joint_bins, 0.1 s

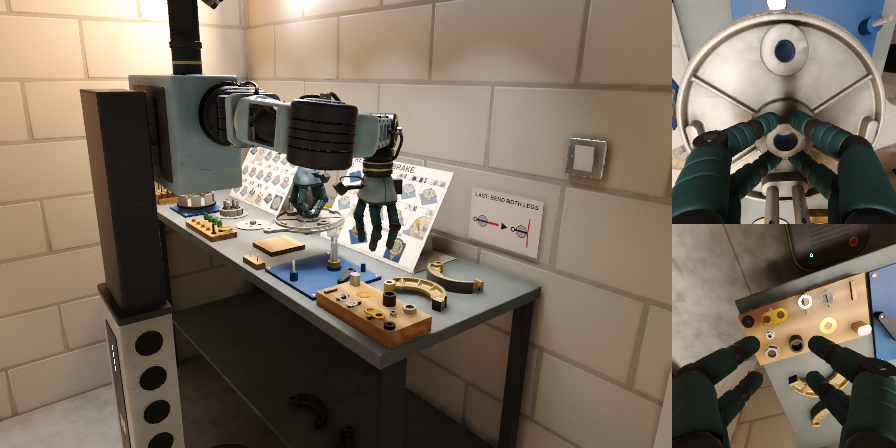R joints 90 99 -96 140 85 -86 -33, 304 -334 202, 0 0 -100, 27 96 0, 41, tips 19 -28 131, 19 29 131, -19 28 131, -19 -28 131. L joints 81 36 -95 112 -100 83 -101, 402 85 149, -1 0 -100, -100 -4 1, 6, tips 20 11 129, 19 -12 130, -19 -9 129, -19 12 130. Torso joints 812. Base. Camera -319 -1090 527, 55 79 -29, 82 -57 0

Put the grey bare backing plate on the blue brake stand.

128 128 128 128 128 128 128 93 128 128 128 128 128 128 128 128 128 128 128 128 128 113 129 116 129 129 131 0 128 128 128 128 128 128 128 128 128 128 128 128 128 128 128 128
